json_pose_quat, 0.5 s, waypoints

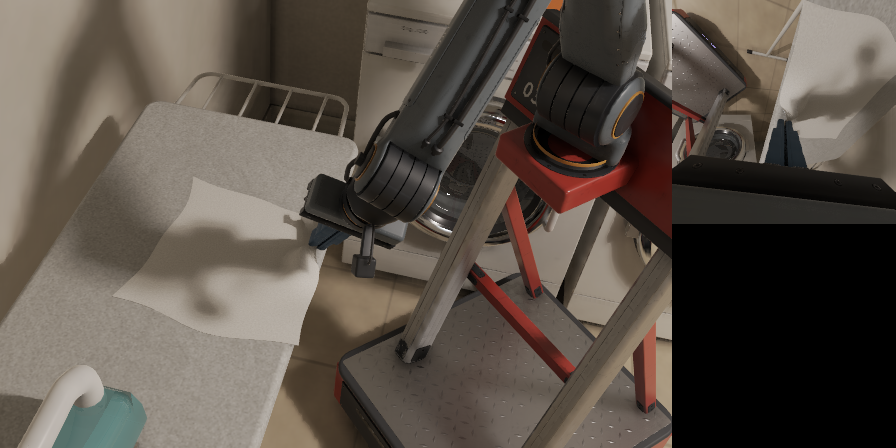R 509 -35 915, 0 -53 -84, 75 -56 35, 2. Camera 961 637 1765, -41 -57 -71, -85 52 6
{"arm": {"position": [0.509, -0.035, 0.915], "rotation": [0.254, 0.875, 0.395, -0.115], "gripper": 0.002}}

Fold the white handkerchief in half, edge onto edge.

{"arm": {"position": [0.531, -0.047, 0.924], "rotation": [0.096, 0.864, 0.445, -0.215], "gripper": 0.000}}
